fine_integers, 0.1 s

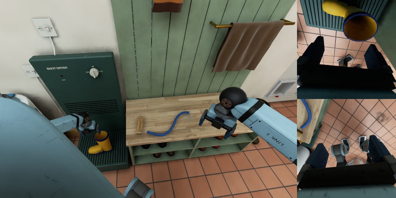R 546 23 797, 0 0 -100, 0 -100 0, 94. L 274 673 447, 3 -2 -100, 72 -70 4, 94. Head 38 45. Camera 131 50 1277, 56 44 -71, 62 -79 0
54624,2311,79724,-31415,3,6,9400,27421,67315,44651,28646,12114,297,9387,6648,7847

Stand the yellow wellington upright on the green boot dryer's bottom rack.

54633,2305,79729,-31417,3,1,9400,26009,65836,46961,28614,12106,238,9400,6676,7872
